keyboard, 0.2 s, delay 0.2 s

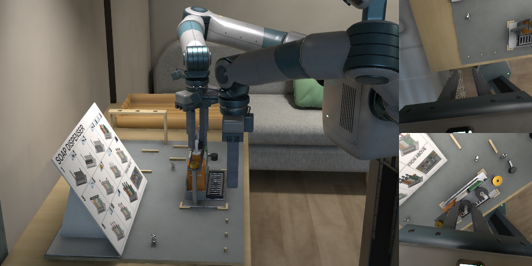R -10 656 1592, 0 100 0, 78 0 63, 32. L 74 593 1220, 0 100 0, 8 0 100, 40. Base. Camera 1661, 0 37 93, 100 1 0

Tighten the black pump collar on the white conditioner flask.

R> e24 x32
